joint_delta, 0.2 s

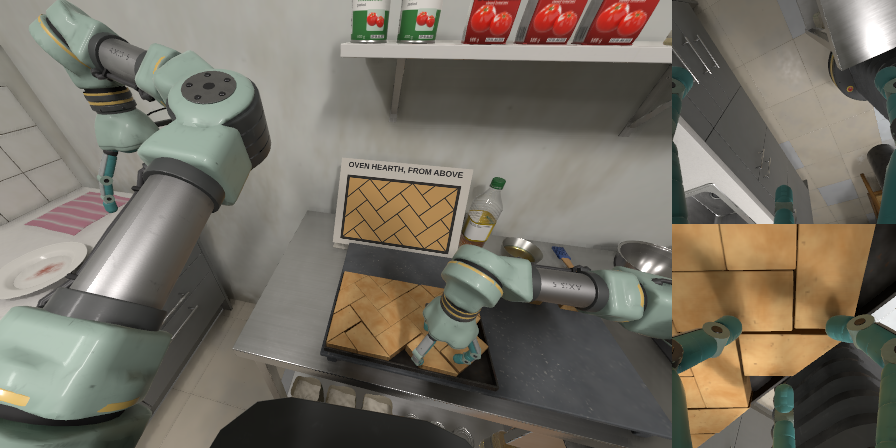R joints 78 42 -89 129 -137 110 42, 374 -163 106, 0 0 -100, -99 -17 0, 74, tips 0 -45 147, 39 22 146, -39 23 147. L joints 112 -10 84 81 -64 -129 62, 485 434 379, 0 0 -100, 0 -100 0, 142, tips 0 82 147, 71 -41 147, -71 -41 147. Torso joints 483. Base. Camera 112 12 631, 77 11 -63, 14 -99 0

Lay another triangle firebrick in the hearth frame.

R519503510505519513495499t500501500i500500501m500500500 B500500500
